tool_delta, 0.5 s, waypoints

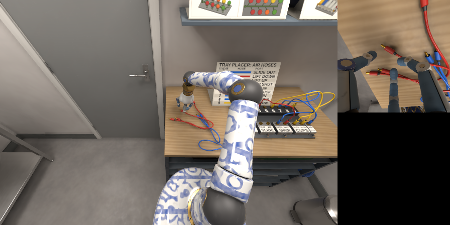R 106 679 599, -3 100 3, 74 4 -67, 40, tips 0 -49 147, 15 9 146, -15 9 146. Base. Head 0 50. Camera 735, 0 77 64, 100 0 0

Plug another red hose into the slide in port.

R512505527500500505499t500501500i500500500m501499500 B500500500
